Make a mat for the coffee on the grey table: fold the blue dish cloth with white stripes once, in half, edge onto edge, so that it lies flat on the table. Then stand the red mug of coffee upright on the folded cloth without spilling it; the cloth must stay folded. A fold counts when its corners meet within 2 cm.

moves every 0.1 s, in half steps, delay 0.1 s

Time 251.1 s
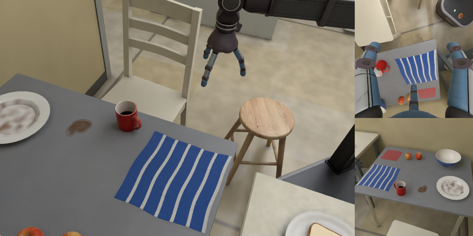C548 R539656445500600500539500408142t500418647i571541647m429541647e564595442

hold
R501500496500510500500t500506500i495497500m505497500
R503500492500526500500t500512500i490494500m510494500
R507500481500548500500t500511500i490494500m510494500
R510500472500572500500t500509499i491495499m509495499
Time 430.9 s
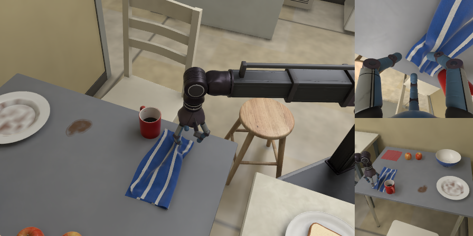C548 R519711420500600500407500536062t500462647i537521647m468519647e544649420

Ri506504499
R498500500
R485500506500502500500
R469500510500504500500
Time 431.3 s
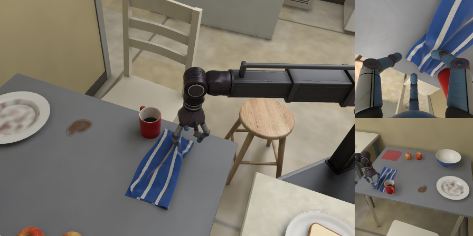C548 R519711420500600500407500536067t500462647i543525647m468519647e544649420

R456500516500506500500
R452500517500506500500
R450500517500506500500
R452500517500506500500
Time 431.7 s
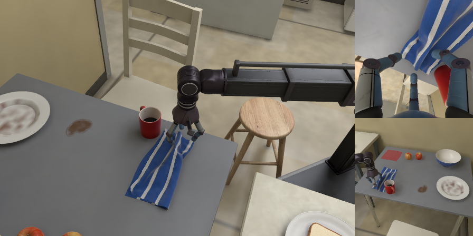C548 R513711422500600500408500538068t500462647i544525647m468519647e538649422

R463500513
hold
hold
hold
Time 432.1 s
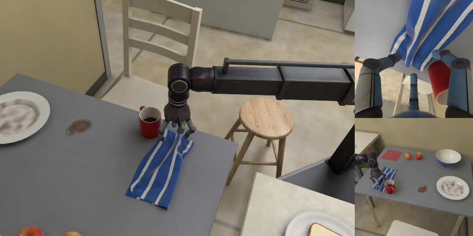C548 R507711424500600500409500541068t500462647i544525647m468519647e532649424

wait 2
R500510498e500510498
R500526498e500526498
R500546500e500542498
R500558500e500554500
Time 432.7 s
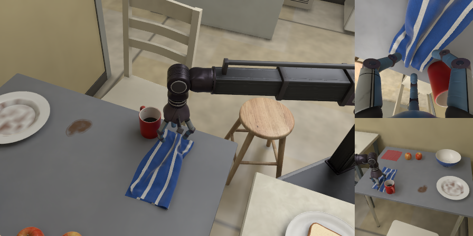C548 R507712424500600500409500541068t500462647i544525647m468519647e532650424

R500558500e500558500
R500546500e500546500
R500528500
hold
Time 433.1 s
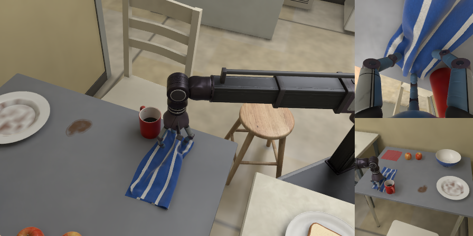C548 R507721424500600500409500541068t500462647i544525647m468519647e532660424

hold
hold
Rt500494500
Rt500484500
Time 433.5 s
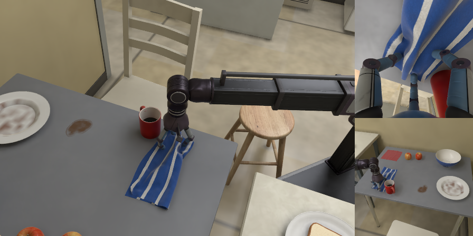C548 R507722424500600500409500541068t500462647i544526646m468519646e532660424

hold
Rt500487500
hold
hold
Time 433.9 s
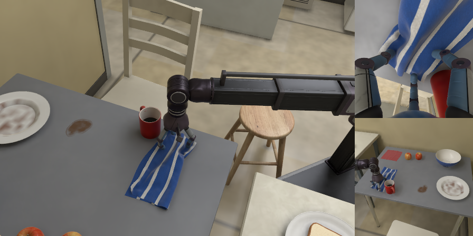C548 R507722424500600500409500541078t500446647i544525646m468519646e532660424

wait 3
Rt500493500
hold
Rt500493500
Rt500495500
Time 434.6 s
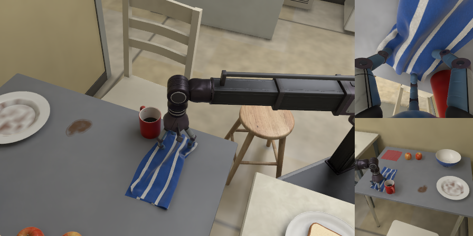C548 R507722424500600500409500541083t500439647i544525646m468519646e532660424

Rt500495500
hold
Rt500496500
Rt500496500
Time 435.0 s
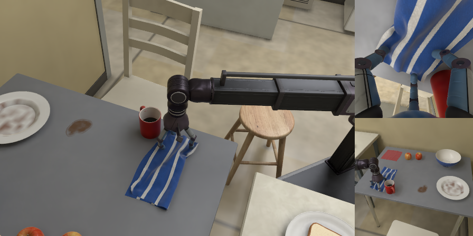C548 R507722424500600500409500541087t500433647i544525646m468519646e532660424

hold
Rt500496500
Rt500496500
Rt500496500
Rt500496500
Rt500496500
Rt500496499
